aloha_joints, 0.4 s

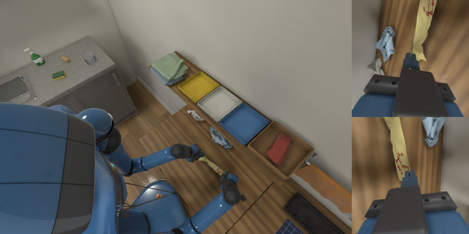R joints -10 8 107 25 -86 -104, 548 -39 112, 37 49 -79, 77 33 56, 2. L joints -15 -11 127 -5 -79 -58, 476 129 112, 61 -7 -79, -76 -32 -56, 3. Torso joints 658. Base. Camera 260 -185 1138, 15 52 -84, 91 -41 -9
[-0.265, -0.191, 2.225, -0.091, -1.375, -1.016, 0.03, -0.174, 0.141, 1.864, 0.433, -1.500, -1.813, 0.02, 0.658, 0.000, 0.000, 0.000]

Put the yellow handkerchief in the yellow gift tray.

[-0.378, -0.313, 2.227, -0.203, -1.217, -0.899, 0.05, -0.144, 0.002, 1.933, 0.469, -1.383, -1.894, 0.00, 0.659, 0.000, 0.000, 0.000]
